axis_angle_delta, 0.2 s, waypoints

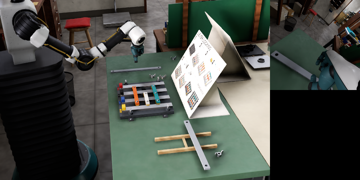R 577 -91 65, 0 0 -100, 28 96 1, 19, tips 16 23 106, 17 70 107, 7 44 74, -10 40 66, -22 39 60. Base. Camera 1 -1700 877, 28 81 -51, 93 -36 -5

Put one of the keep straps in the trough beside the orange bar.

position: 0.0 0.0 -0.5; gripper: 1.9; thumb: 0.0 0.0 0.1; index: -0.1 0.1 0.1; middle: 0.0 0.0 0.0; ring: 0.0 0.0 0.0; little: 0.0 0.0 0.0
base: 0.0 0.0 0.0
